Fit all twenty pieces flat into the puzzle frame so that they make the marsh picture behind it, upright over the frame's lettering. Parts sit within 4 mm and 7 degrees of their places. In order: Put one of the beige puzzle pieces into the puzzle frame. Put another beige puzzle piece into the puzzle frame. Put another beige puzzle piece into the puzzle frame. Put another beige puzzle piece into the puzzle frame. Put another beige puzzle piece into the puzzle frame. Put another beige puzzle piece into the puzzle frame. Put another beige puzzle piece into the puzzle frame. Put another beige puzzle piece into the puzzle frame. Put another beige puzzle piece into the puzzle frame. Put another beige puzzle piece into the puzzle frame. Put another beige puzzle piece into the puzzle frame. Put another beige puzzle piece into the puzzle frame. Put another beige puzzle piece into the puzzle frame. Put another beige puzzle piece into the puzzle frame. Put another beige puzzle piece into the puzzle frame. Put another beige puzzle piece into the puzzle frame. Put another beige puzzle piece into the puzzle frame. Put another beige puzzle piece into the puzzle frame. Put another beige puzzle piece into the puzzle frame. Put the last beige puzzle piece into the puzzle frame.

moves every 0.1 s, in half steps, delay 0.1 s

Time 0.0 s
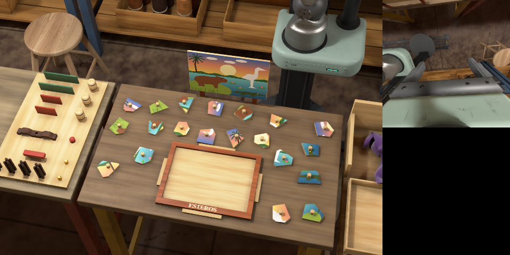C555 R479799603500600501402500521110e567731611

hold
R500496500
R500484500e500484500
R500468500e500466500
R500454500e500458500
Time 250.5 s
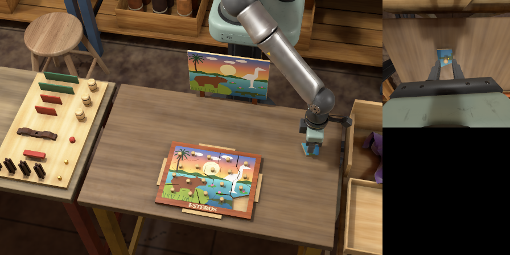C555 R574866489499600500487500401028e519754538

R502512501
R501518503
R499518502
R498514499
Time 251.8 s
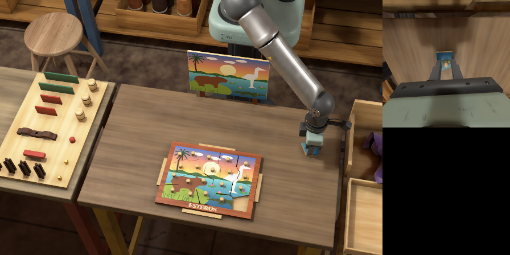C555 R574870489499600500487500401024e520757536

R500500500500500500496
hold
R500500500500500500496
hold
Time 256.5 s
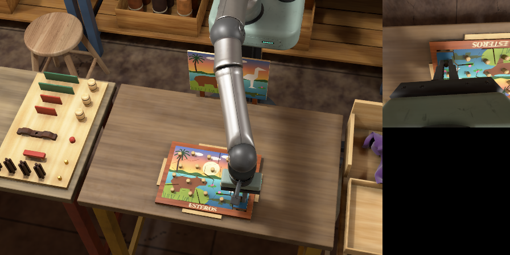C555 R518866444500600501401500515011e510780529

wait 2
R498500499
R498502499
R498504499500502500500
R498502499
R499500497
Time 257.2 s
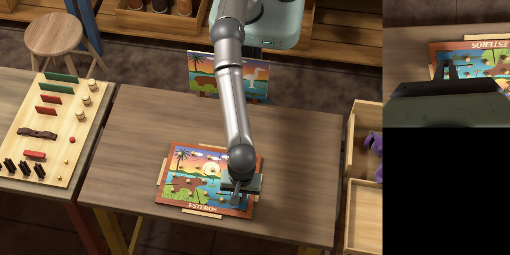C555 R518866443500600501401500516011e510780529

hold
hold
hold
R501502503
hold
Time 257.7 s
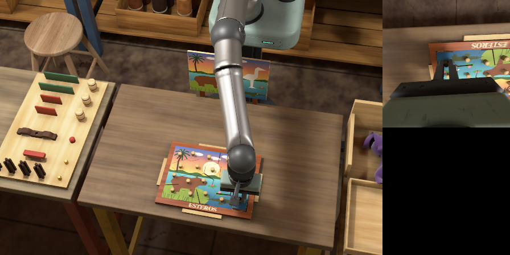C555 R518866443500600501401500516011e510781529

R502502501
R502500501500498500500
R502502501
hold
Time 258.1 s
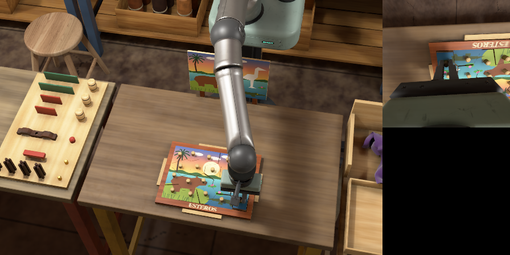C555 R518867444500600501401500516011e510780529

hold
hold
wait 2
R498502499
R498504499
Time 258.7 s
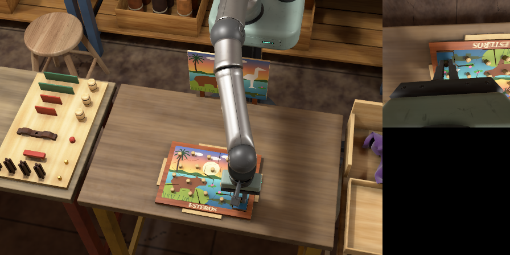C555 R518867444500600501401500515011e510781529

R500504500
hold
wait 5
R500502500
R498504499
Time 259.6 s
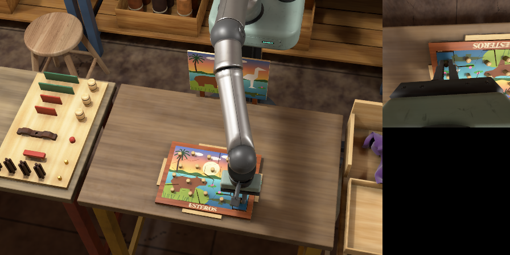C555 R518868443500600501401500515011e510781529

R499506497
hold
hold
hold
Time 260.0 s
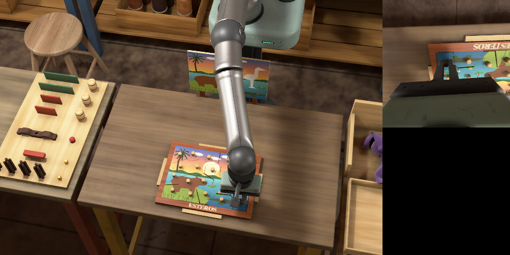C555 R518869443500600501401500515011e510782529

hold
hold
R499500502500500500517
hold
R500500500
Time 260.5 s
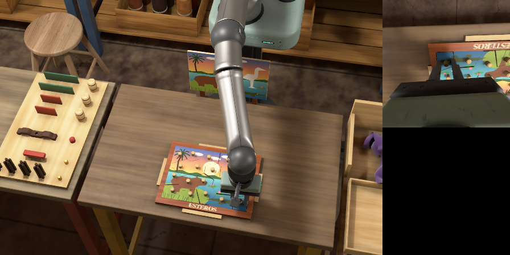C555 R518868443500600501401500515028e510782529

hold
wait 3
R501498498
R501492498
R500486500500500500504
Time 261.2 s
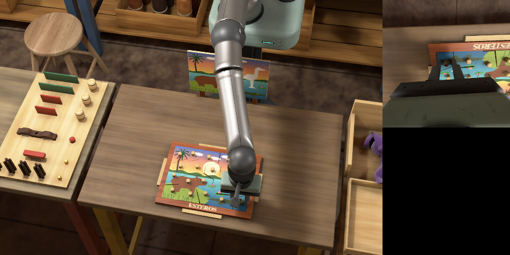C555 R518868443500600501401500515028e510782529

R499480502
R496474505501500498505
R490468513e478466512
R484462524500500500516e471450518
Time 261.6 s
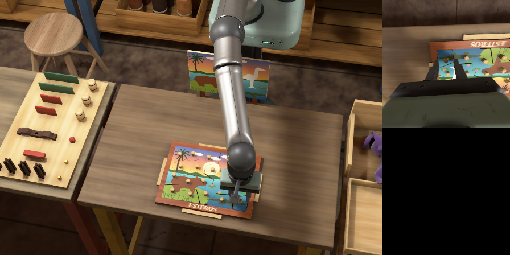C555 R517863444501600501401501515037e510779529

R475460535
R468462545500500500519
R462458556
R459456561500500500519
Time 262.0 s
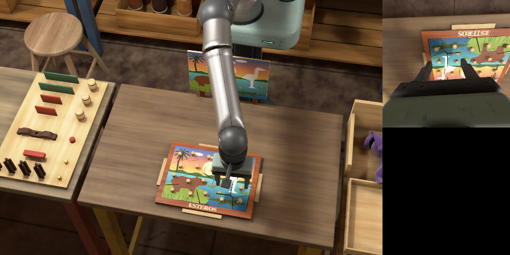C555 R511855452500600501401500515072e503766535

R459456561
R458456558502500501514
R462460554
R467466547501500498505
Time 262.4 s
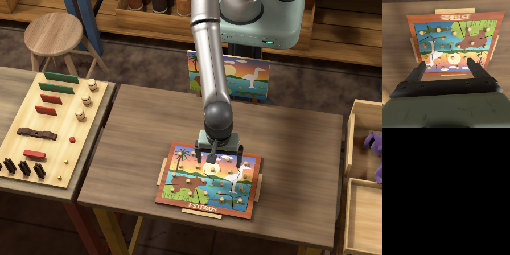C555 R502845465500600500401500515105e495750546

R477476534
R484486522
R493496512502500501500
hold
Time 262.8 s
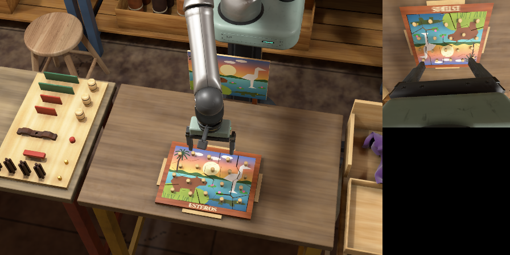C555 R497840472501600500401501515110e492742553

R497500501
hold
hold
hold
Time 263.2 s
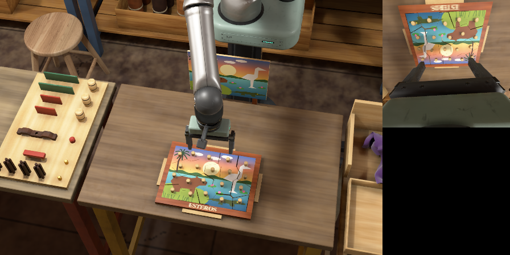C555 R497840472500600501401500515110e492742553

hold
hold
hold
hold
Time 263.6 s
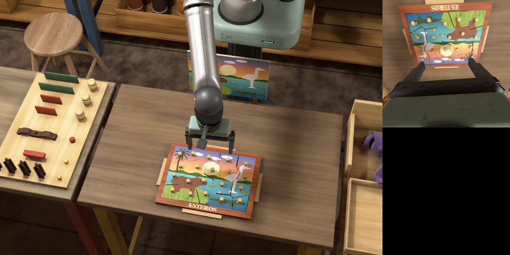C555 R497840472500600501401500515110e492742553

done
